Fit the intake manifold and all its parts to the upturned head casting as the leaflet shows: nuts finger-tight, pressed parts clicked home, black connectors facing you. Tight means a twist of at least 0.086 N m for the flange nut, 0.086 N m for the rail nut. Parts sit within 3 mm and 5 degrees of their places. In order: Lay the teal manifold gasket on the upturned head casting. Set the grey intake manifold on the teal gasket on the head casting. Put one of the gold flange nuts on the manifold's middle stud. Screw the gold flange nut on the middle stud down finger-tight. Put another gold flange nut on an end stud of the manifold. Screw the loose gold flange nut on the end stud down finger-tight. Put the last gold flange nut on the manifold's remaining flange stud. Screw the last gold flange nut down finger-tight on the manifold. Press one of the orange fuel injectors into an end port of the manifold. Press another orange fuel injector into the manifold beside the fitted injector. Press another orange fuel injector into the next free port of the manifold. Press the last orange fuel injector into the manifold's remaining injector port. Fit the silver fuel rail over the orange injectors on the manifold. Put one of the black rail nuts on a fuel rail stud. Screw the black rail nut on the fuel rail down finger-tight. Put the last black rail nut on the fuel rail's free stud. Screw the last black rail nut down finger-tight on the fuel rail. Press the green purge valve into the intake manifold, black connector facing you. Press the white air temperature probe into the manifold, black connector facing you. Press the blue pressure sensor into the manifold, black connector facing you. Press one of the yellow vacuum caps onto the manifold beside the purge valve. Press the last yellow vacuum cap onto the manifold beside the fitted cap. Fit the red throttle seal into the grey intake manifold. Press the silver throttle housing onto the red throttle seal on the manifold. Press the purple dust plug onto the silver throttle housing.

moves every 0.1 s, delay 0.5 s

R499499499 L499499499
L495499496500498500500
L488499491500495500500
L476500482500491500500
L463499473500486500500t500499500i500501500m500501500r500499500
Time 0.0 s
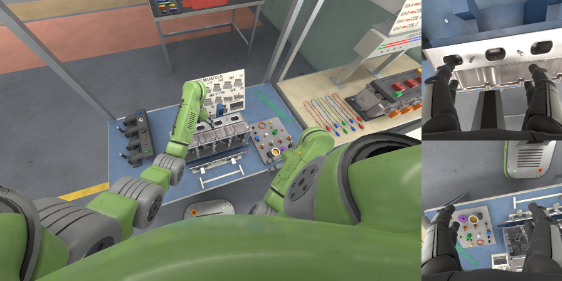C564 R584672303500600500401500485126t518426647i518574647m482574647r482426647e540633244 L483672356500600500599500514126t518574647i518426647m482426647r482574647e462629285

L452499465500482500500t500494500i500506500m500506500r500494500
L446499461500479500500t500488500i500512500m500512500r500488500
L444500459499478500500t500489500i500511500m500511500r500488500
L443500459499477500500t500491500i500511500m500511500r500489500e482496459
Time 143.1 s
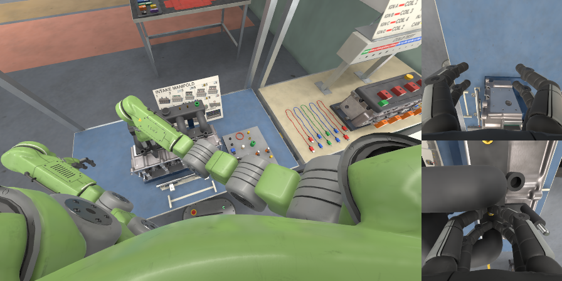C564 R425669328493600494531497405000t519489648i518502644m482507646r482494645e492613287 L360671288500600500468500595084t518550646i518450647m482450647r482550647e426621249

R496499519506500507500m500482492
R489500506499500514500t500507497i500492497m500484493r500502499
R487501491494500515500t500503498i500497499m500490496r500497501
R493499482492500508500m500492496
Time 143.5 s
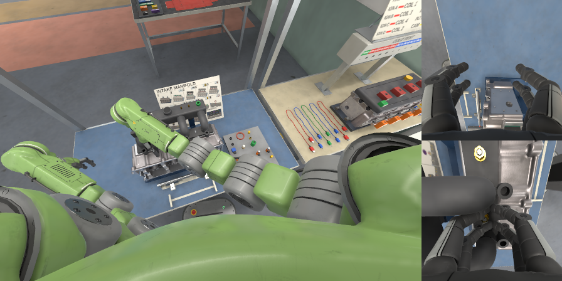C564 R431670331508600500531497405000t518493646i518504645m482507647r482497645e491609289 L361671289501600500468500595084t518550646i518450647m482450647r482550647e428621251

R500499476491500501500i500497499
R503500472490499498500
R508499475493499493500t500507497i500505502r500503499
R516499485500500485500t500512496i500506502m500493497r500505498
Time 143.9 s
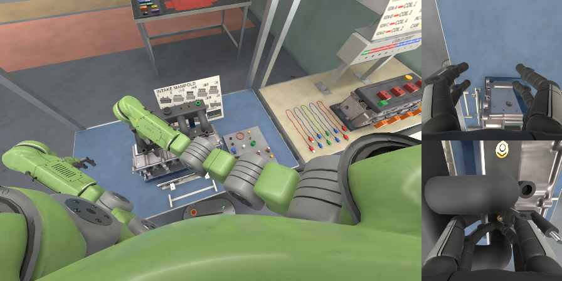C564 R427670337498600506531506405000t518493647i518504645m482510648r482500644e492611290 L361671289500600500468500595084t518550646i518450647m482450647r482550647e427621251

R516498503507500485500t499514494i500495497m500487494r500510495
R509499517509500493500t500512495i500491496m500486494r500512495
R502500523509500500500i500490496r500512495
R499500526509500502500t500511495m500486493
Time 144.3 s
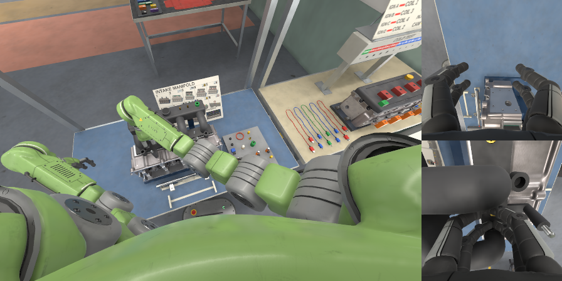C564 R425670329493600495531498405000t518485648i518494642m482507647r482494645e493613287 L361671288500600500468500595084t518550646i518450647m482450647r482550647e426621249

R494498521506500507500m500481491
R487502506499500514500i500489495
R487502494494500515500t500512495i500489495m500478491
R493499482492499508500r500506498
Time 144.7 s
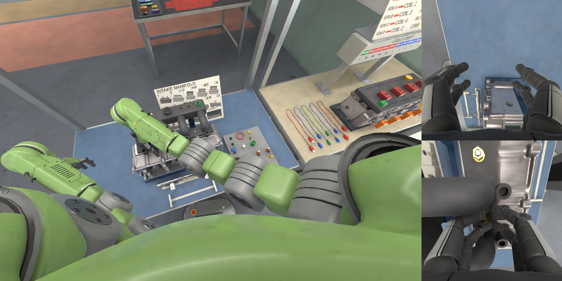C564 R431670331508600501531498405000t518492647i518502644m482507647r482496645e491610290 L361671289501600501467500595084t518550646i518450647m482450647r482550647e427621252

R501498476491499501500
R504499471490500498500
R503500473491500498500i500493497
R499500481t500508497i500503502m500492496r500499501
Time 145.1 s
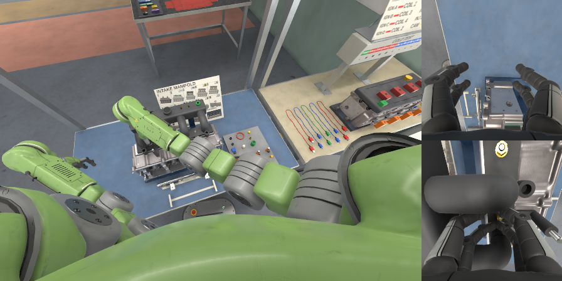C564 R426670337498600506531506405000t518492647i518503645m482510648r482501643e492611290 L361671289500600500468500595084t518550646i518450647m482450647r482550647e427621251

Rt498509496i500498499m500487493r500503499
Rt499512494i500492496m500482491r500507497
R497500498i500491496r500509496
R502500500502498495500r500509497
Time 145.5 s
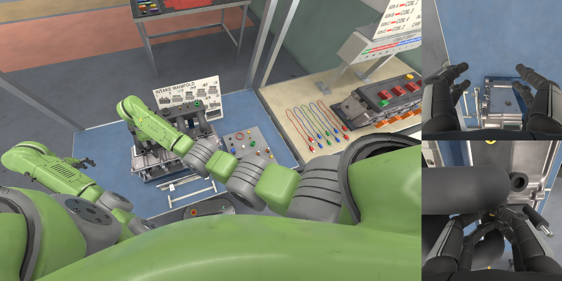C564 R425670329493600494531497405000t518489648i518498643m482509649r482500643e493613287 L361671288500600500468500595084t518550646i518450647m482450647r482550647e426621249

R512500505505498486500
R515499511508499485500
R509498517510499492500t499513494
R502499520510499500500t499506497i500499500m500492496r500501500
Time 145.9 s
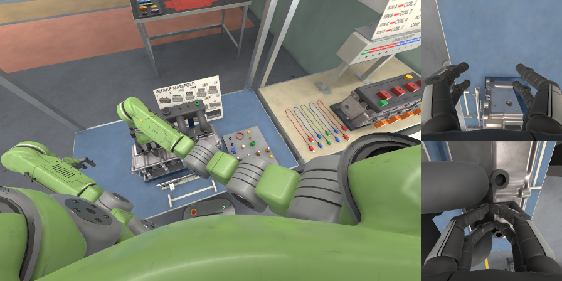C564 R426670326494599491530493405000t519491648i518501644m482508648r482498644e493613289 L360671289500600500467500595084t518550646i518450647m482450647r482550647e426621251

R500499524510499503500i500500501r500499501
R495499520506500507500t500507497i500497500m500487495r500497502
R487503506499500514500t500511495i500491496m500480491r500502499
R486502495494500515500t500512494i500490495m500477490r500506496
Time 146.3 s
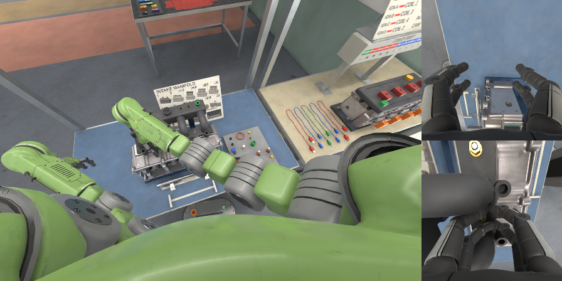C564 R430670329507600497530495405000t519491648i518501644m482508648r482498644e491610288 L361671289501600500468500595084t518550646i518450647m482450647r482550647e427621250

R493500483491500507500t500513495i500490496m500482492r500509496
R501498477491500500500i500490496
R504498471491500498500
R508499476494499494500t500514493
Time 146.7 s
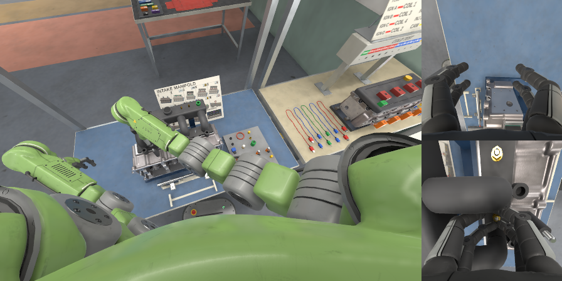C564 R428669337504600507532506405000t518491648i518502645m482515649r482501644e491610291 L361671290500600501468500595084t518550646i518450647m482450647r482550647e427621252

R515500488501499486500
R515499507507500485500t499513494
R509500517508500493500
R502500523508500500500
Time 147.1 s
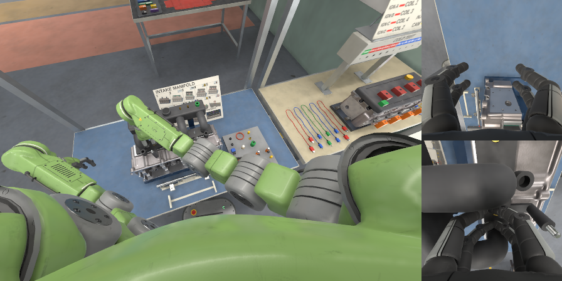C564 R425670331493600497531500405000t519490648i518498643m482507647r482497645e493612288 L361671288500600500468500595084t518550646i518450647m482450647r482550647e426621249

R499500525509499502500
R497499520507500504500
R496503505501500507500
R497502496497500507500
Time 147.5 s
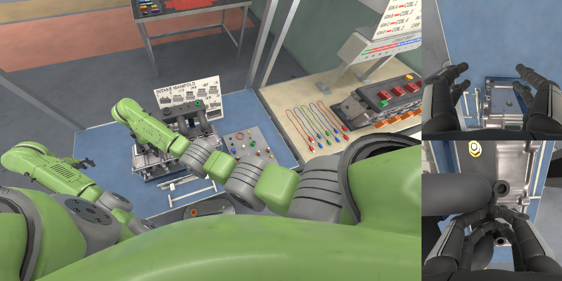C564 R430670329507600498531496405000t519491648i518499644m482508648r482497645e491610289 L361671289501600500467500595084t518550646i518450647m482450647r482550647e427621251

R501501486494500503500
R503499486495500500500m500481491
R502499490
Rt500510495i500496498m500486493r500502499
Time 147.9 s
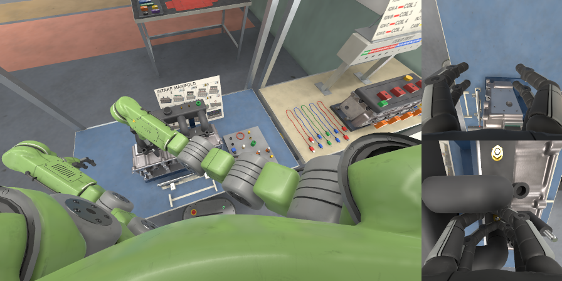C564 R428669337504600508531506405000t518491648i518500644m482511649r482502643e491610290 L361671290501600500468500595084t518550646i518450647m482450647r482550647e427621252

Rt500506497i500501501m500491496r500498501
Ri500501501r500497501
Rt500506497i500501501
hold
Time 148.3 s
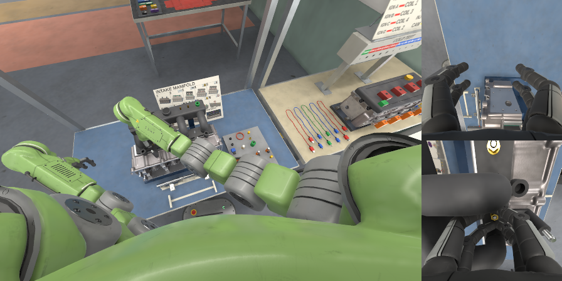C564 R427670332500600501531501405000t518491648i518500644m482510649r482501643e492611288 L361671289500600500468500595084t518550646i518450647m482450647r482550647e427621250

R501499499499500502500t500504497i500502500m500495497r500501499
R501498498498500506500t500501498i500506501m500499498r500498500
R501498498497500508500t500497499i500510503m500504500r500494501
R500498498497500509500t500496500i500510503m500506500r500493501
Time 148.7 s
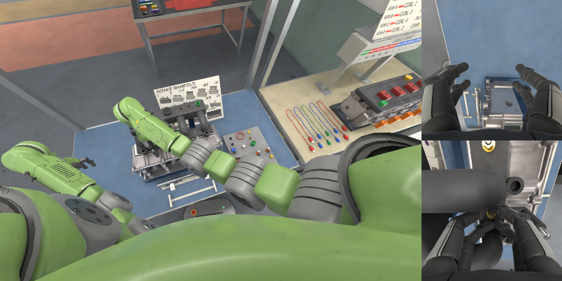C564 R427670332500600501531501405000t518490648i518501644m482509648r482497645e492611289 L361671289501600500468500595084t518550646i518450647m482450647r482550647e427621251

R499498499497500509500m500505501r500495501
R500498499498500508500t500499500i500503500m500502500r500498500
R500498497497500506500t500501500i500501500
R498498494495500503500i500499500
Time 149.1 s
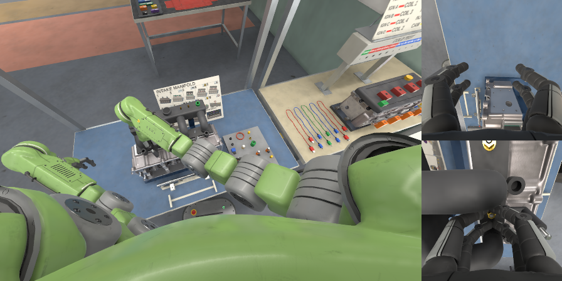C564 R427670331495600499531500405000t518491647i518505644m482507646r482493645e495614289 L361671289501600500468500595084t518550646i518450647m482450647r482550647e427621250

R498499491494500501500r500501500
R498499489494500501500
R497500486493499501500t499504499r500502500
R495501482491498500500t499507498i500499500m500499500r500504500
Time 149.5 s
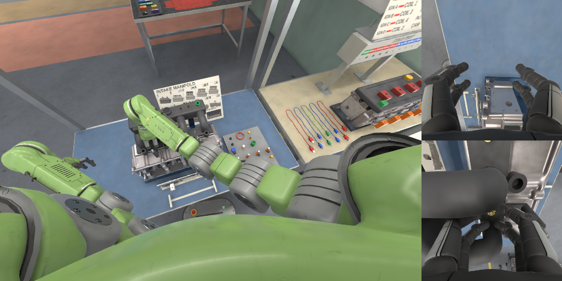C564 R426669331484599495531500405010t518487647i518513647m482512647r482488646e498617288 L361671289500600500468500595084t518550646i518450647m482450647r482550647e427621251

R495501480491498500500t499509497r500506499
Rt498511497r500509498
Rt498514496r500512497
R493502484t498513495i500493497m500493497r500516494
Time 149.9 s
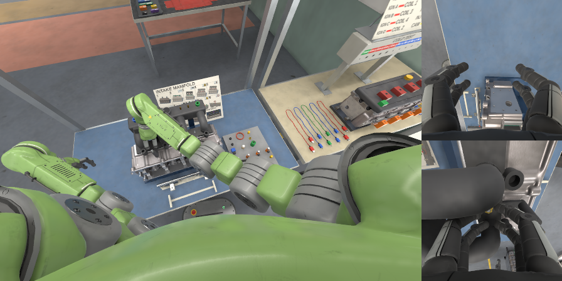C564 R425669329481597488531494405013t519483648i518512647m482512647r482485647e497616289 L361671289500600500468500595084t518550646i518450647m482450647r482550647e426621250

Rt498519493i500484493m500484493r500524490
R494502483497498500500t498524490i500478489m500478489r500531485
R495502482496497499500t498521491i500486493m500486493r500528487
R497502481496497498500t498515494i500501500m500500501r500520492
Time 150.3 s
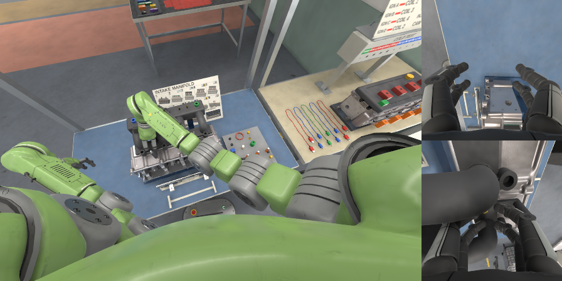C564 R424668326481596481531487406015t520480649i518511647m482511647r482480649e496615289 L360671288500600500468500595084t518550646i518450647m482450647r482550647e425621248

R498502481497497497500i500505503m500504503r500518493
Rt498514495i500503502m500503502r500519493
Rt497516495i500499501m500498499r500517493
Rt499500501i500511505m500509503r500498501
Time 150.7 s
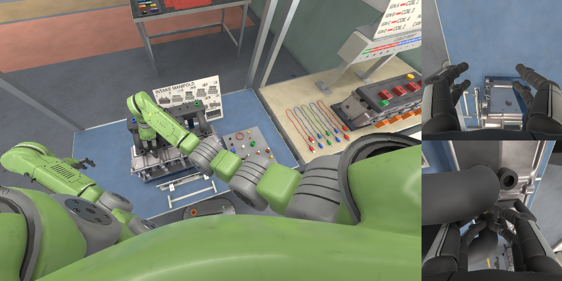C564 R425668326482597482530488405000t520482648i518497640m482497640r482483648e496615289 L360671287500600500467500595084t518550646i518450647m482450647r482550647e426621248

Ri500511505m500508503r500497502
Rt500499500i500513505r500496502
Rt499500500i500511504r500495503
Rt499500500i500508502r500493503
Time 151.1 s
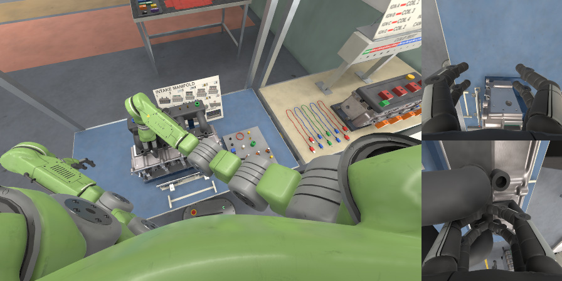C564 R426669324486597480531485406000t520489646i518500641m482502643r482491645e495614289 L360671288500600500468500595084t518550646i518450647m482450647r482550647e426621249

R500499497500500500500t500501500r500491504
R499499498t501500500r500491503
Rr500492503
Rr500492502
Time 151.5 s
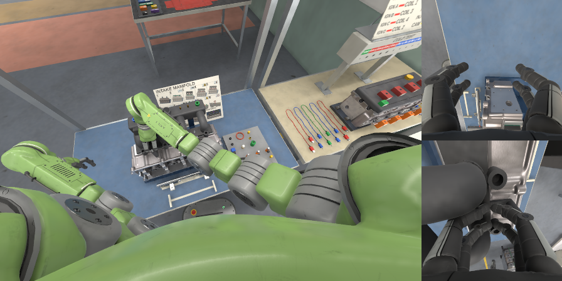C564 R426669324485597479531484406003t519489647i518508646m482510646r482494645e496614290 L360671289500600500468500595084t518550646i518450647m482450647r482550647e425621250

hold
Rr500491502
R499500500503499497500i500503501r500490503
R501500502506498494500
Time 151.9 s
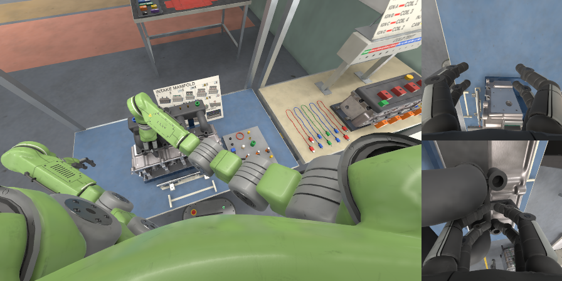C564 R426669325485596478531484406007t518489647i518512647m482511647r482491646e497615291 L360671289500600500468500595084t518550646i518450647m482450647r482550647e426621250

R502500505508499492500r500489503
R502500508509500492500i500498499
R500501511511500492500i500497499
R499501512512500493500i500497499r500499500
R499500508510500496500t499500500r500505498
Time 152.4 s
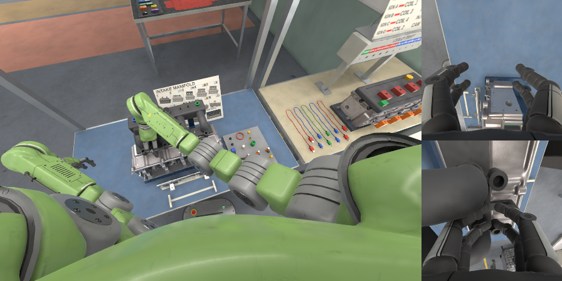C564 R426669325486597479531484406008t519489647i518513647m482511647r482492646e496614291 L360671289500600500468500595084t518550646i518450647m482450647r482550647e426621250

Ri500498500r500507498
Ri500499500
Rr500504499
L501499500
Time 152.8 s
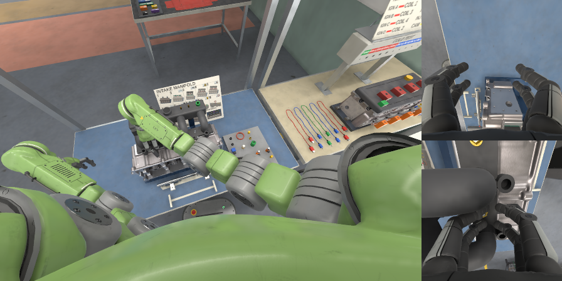C564 R428670329497600492531493405008t519489646i518513647m482511647r482482649e493611290 L361671289501600500468500595084t518550646i518450647m482450647r482550647e427621251

hold
R501499500
hold
R502497499t500497500i500503500m500503500r500497500
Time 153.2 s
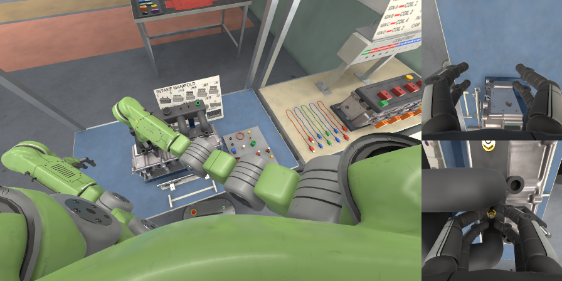C564 R427670331500600500531500405006t518489646i518511647m482511647r482487647e492611289 L361671289500600500468500595084t518550646i518450647m482450647r482550647e427621251

R502493498
R502486499
R501476499
R502466500
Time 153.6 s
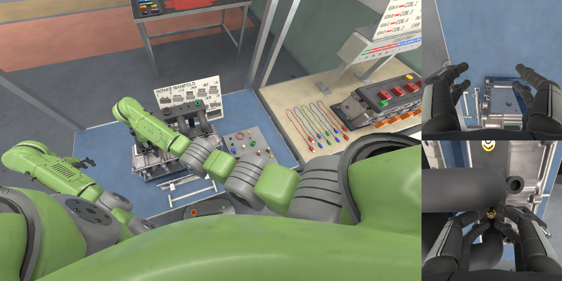C564 R427670331501600500531500405006t518489646i518511647m482511647r482489647e492611289 L361671289501600500468500595084t518550646i518450647m482450647r482550647e427621251

R506459501
R514458502
R527464505499501499500
R540475509499503499500
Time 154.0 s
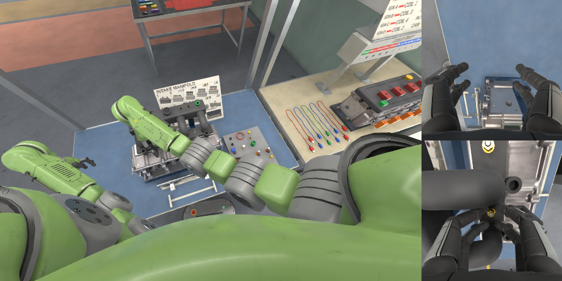C564 R427667331500600500531500405012t518486647i518514647m482513647r482487647e492610289 L361671289501600500468500595084t518550646i518450647m482450647r482550647e427621251

R552488512499504500500
R561498514499504500500
R565503515498504499500
R565504516498504498500
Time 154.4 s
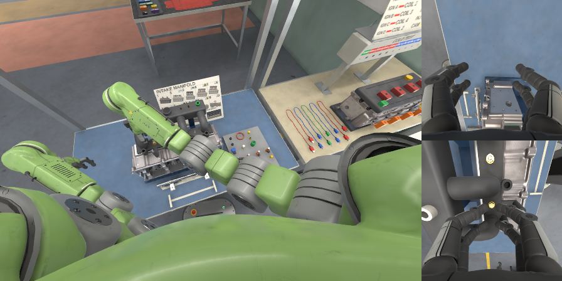C564 R430652332500600501531501405012t518486647i518514647m482514647r482486647e492607289 L361671289501600500468500595084t518550646i518450647m482450647r482550647e427621251

R565505516499504499500
R565505515499504499500
R565505515499504499500
R565507515499504499500
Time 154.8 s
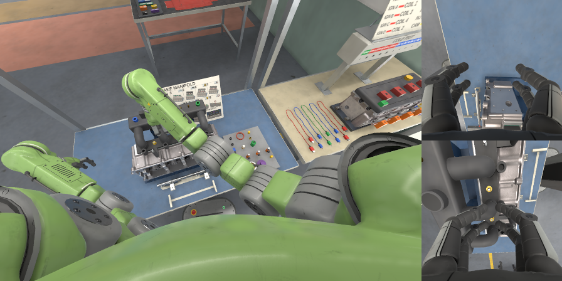C564 R449645337499600500526500403012t518486647i518514647m482514647r482486647e505609289 L361671289501600500468500595084t518550646i518450647m482450647r482550647e427621251

R563513515499504499500
R560520514499504499500
R556528513499504499500
R552536512499503499500
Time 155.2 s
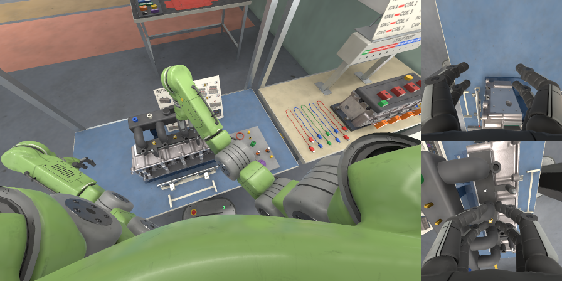C564 R475647344499600499521499402012t518486647i518514647m482514647r482486647e520612287 L361671289501600500468500595084t518550646i518450647m482450647r482550647e426621251

R549541511500503499500
R548543511500503500500
R548545511500503500500
R547544511500503500500
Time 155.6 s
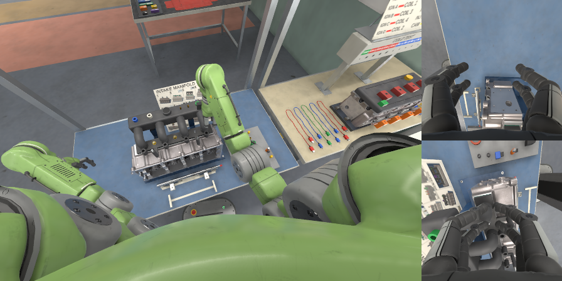C564 R500652350498600497515498401012t518486647i518514647m482514647r482486647e532615285 L361671289501600500468500595084t518550646i518450647m482450647r482550647e426621251

R547544510501503500500
R547544510501503500500
R547545511501503500500
R547544511501503500500
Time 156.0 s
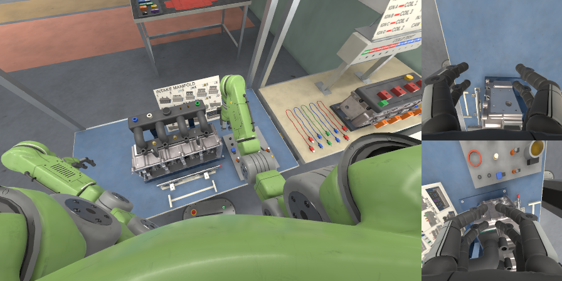C564 R521669355498600496511496401012t518486647i518514647m482514647r482486647e539624285 L361671289501600500468500595084t518550646i518450647m482450647r482550647e426621251

R547544511501504499500
R546542510501503499500
R542539509501503500500
R536533508
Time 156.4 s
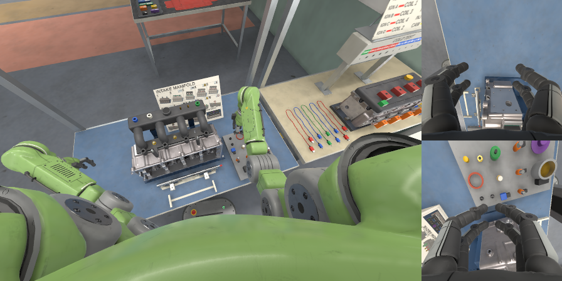C564 R540688360498600495506495400012t518486647i518514647m482514647r482486647e545630286 L361671289500600500468500595084t518550646i518450647m482450647r482550647e426621251

R524522506501502499500
R514512503501501499500
R506505501
R503502499
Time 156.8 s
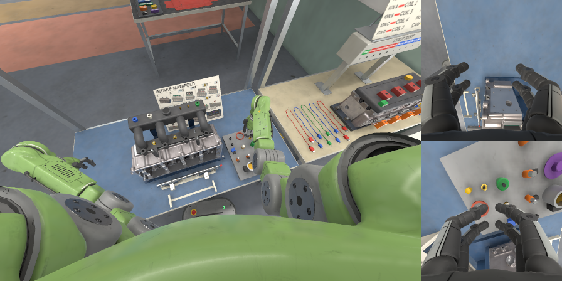C564 R559706365497600494502494400012t518486647i518514647m482514647r482486647e552631293 L361671289500600500468500595084t518550646i518450647m482450647r482550647e426621251

hold
hold
hold
hold
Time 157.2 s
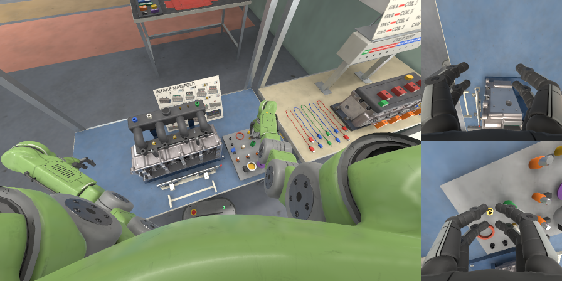C564 R570717368497600494499494400012t518486647i518514647m482514647r482486647e557628300 L360671289500600500468500595084t518550646i518450647m482450647r482550647e426621250

hold
R499499499
hold
hold
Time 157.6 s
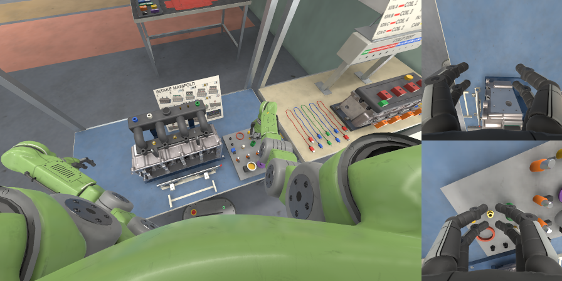C564 R571717368497600495499495400012t518486647i518514647m482514647r482486647e557628300 L360671289500600500468500595084t518550646i518450647m482450647r482550647e426621250

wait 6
R500502500500499500500
R501506500500498501500
R501512500500498501500
R501515500500498500500
R500514500
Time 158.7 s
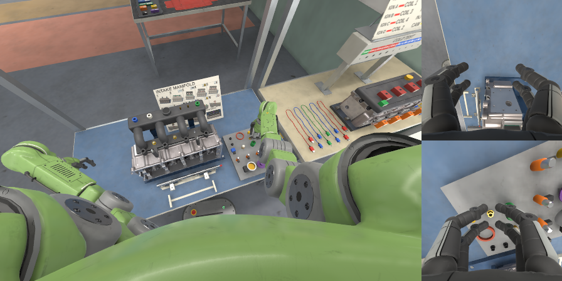C564 R571717368497600495499495400012t518486647i518514647m482514647r482486647e557628300 L360671289500600500468500595084t518550646i518450647m482450647r482550647e426621250

R500510499
hold
hold
hold
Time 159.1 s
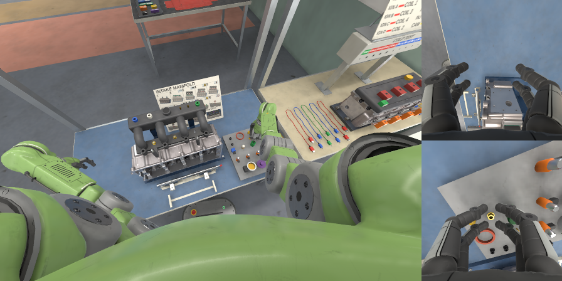C564 R571721368497600494502494400012t518486647i518514647m482514647r482486647e558627302 L360671289500600500468500595084t518550646i518450647m482450647r482550647e426621251

Rt500503500i500497500m500498500r500503500
Rt500505500i500494500m500496500r500505500
Rm500496500r500505500
Rt500505500i500494500m500496500r500505500
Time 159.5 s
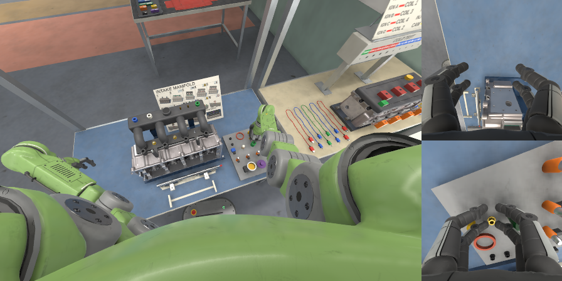C564 R571725368497600494502494400012t518486647i518514647m482513646r482486647e559625306 L361671289500600500468500595084t518550646i518450647m482450647r482550647e426621250

Rt500505500i500494500m500501500r500500499
R500500499t500501500i500498499m500498499r500502499
Rt500502498i500494497m500493497r500507497
Ri500495497m500494498r500506498
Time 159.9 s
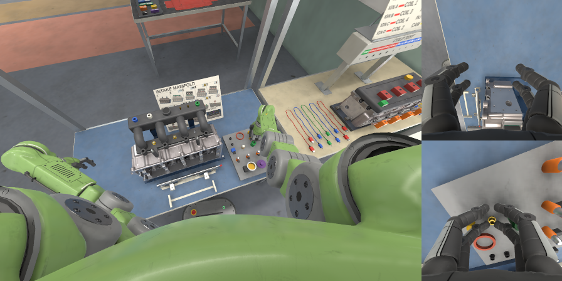C564 R571725368497600494502495400005t518490647i518511647m482511646r482489647e558625306 L360671289500600500468500595084t518550646i518450647m482450647r482550647e426621250

Rt500506498i500491496m500491497r500510497
Rt500503499i500496498m500495499r500505499
hold
R500500498
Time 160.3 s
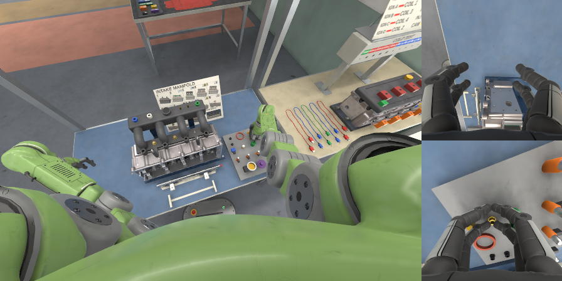C564 R571725368497600495502495400000t518493647i518507647m482510646r482490646e559625306 L361671289500600500468500595084t518550646i518450647m482450647r482550647e426621251

R500495498
R500488499m500495498r500504498
R495476498500503500500
R487466495500507500500
R475459492499514501500
R465456490499519501500
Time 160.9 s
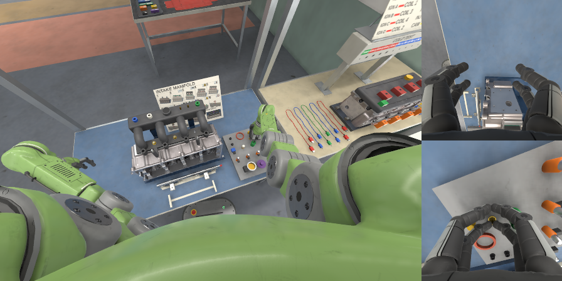C564 R571724368497600494502495400000t518493646i518506646m482509647r482493646e558625306 L360671289500600500468500595084t518550646i518450647m482450647r482550647e426621251

R458455488498523501500
R453454487498525501500
R451453487498527501500t500502499
R451454487498527502500
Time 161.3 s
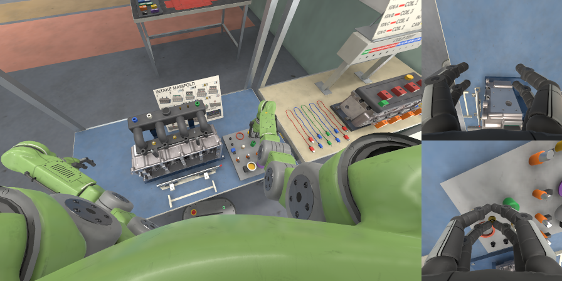C564 R567714367497600495495495400000t518493646i518506646m482509647r482493646e556629298 L360671289500600500468500595084t518550646i518450647m482450647r482550647e426621250

R452454487498527502500
R452454486498527502500
R451454486498527502500
R451454487498526502500
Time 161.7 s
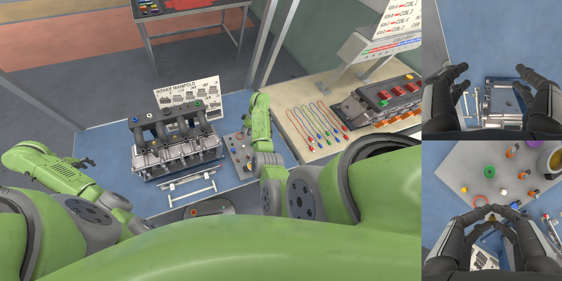C564 R549695363494600496463494407000t518493646i518506646m482509647r482493646e550632289 L361671289500600500468500595084t518550646i518450647m482450647r482550647e426621251

R451454487498526502500
R451454486498527502500
R449458485499528503500
R448464485499528503500
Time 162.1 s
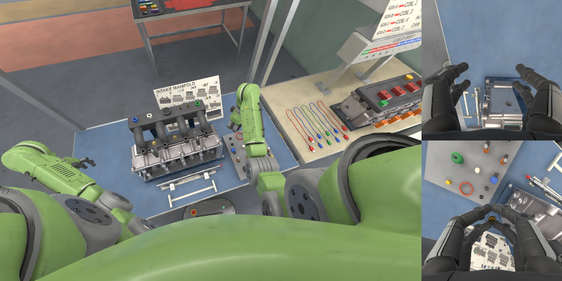C564 R529675357491600498430492429000t518493646i518506646m482509647r482493646e544631284 L361671289500600500468500595084t518550646i518450647m482450647r482550647e426621251

R448481485499529502500
R449498485499528502500
R456517487500524502500
R465528490500520502500
